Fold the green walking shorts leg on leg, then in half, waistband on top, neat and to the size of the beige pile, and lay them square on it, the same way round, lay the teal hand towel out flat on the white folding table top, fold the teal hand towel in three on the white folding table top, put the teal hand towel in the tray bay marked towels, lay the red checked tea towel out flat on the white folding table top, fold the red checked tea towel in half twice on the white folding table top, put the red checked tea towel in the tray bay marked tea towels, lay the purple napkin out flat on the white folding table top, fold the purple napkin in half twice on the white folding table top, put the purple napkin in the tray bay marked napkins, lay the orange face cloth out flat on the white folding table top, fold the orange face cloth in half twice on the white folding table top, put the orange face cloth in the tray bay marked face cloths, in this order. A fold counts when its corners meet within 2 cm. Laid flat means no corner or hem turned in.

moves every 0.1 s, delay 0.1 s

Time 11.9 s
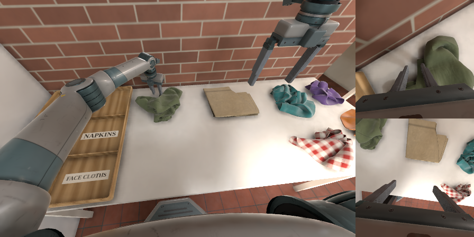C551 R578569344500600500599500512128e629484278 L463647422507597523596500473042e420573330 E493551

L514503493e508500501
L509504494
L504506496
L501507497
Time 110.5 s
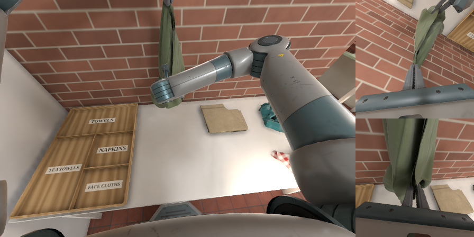C551 R493613390512560579599500485010e565548347 L489525402492571570423540451003e421500318 E493551

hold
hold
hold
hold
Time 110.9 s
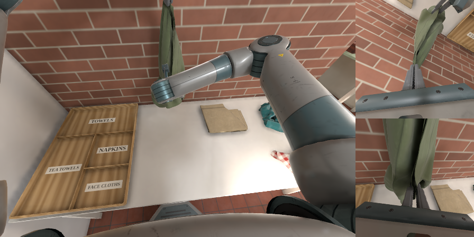C551 R493613390512560579599500485010e565548347 L489525402492571570423540451003e421500318 E493551

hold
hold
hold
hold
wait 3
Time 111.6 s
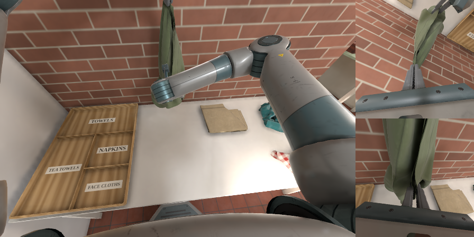C551 R493613390512560579599500485010e565548347 L489525402492571570423540451003e421500318 E493551

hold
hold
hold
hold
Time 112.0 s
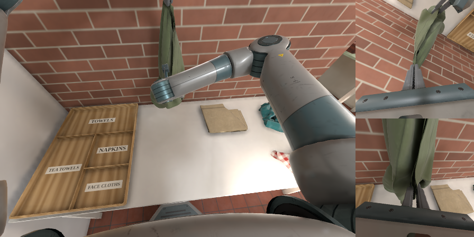C551 R493613390512560579599500485010e565548347 L489525402492571570423540451003e421500318 E493551

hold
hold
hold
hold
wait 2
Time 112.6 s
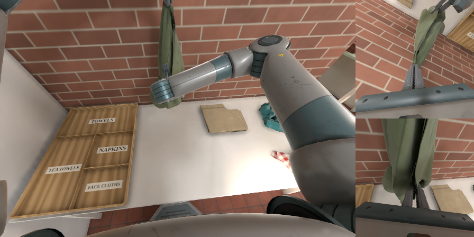C551 R493613390512560579599500485010e565548347 L489525402492571570423540451003e421500318 E493551

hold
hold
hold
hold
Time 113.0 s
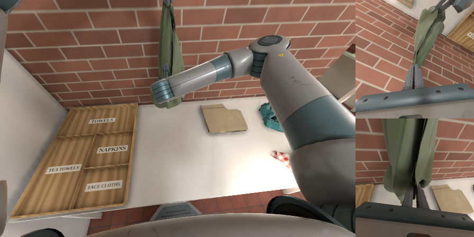C551 R493613390512560579599500485010e565548347 L489525402492571570423540451003e421500318 E493551

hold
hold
R500499498500500500495
R500499498500500500495
hold
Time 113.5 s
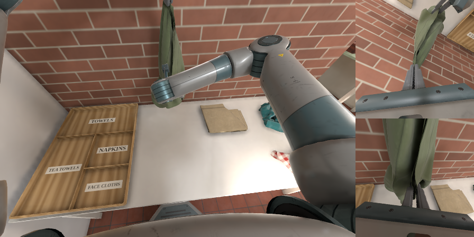C551 R493613390512560579599500485004e565548347 L489525402492571570423540451003e421500318 E493551

hold
hold
hold
hold
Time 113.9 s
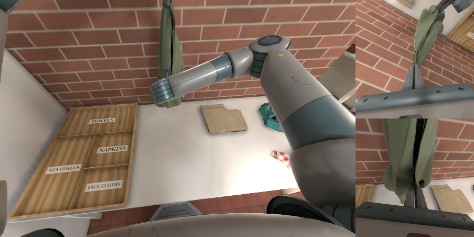C551 R493613390512560579599500485004e565548347 L489525402492571570423540451003e421500318 E493551

hold
hold
hold
hold
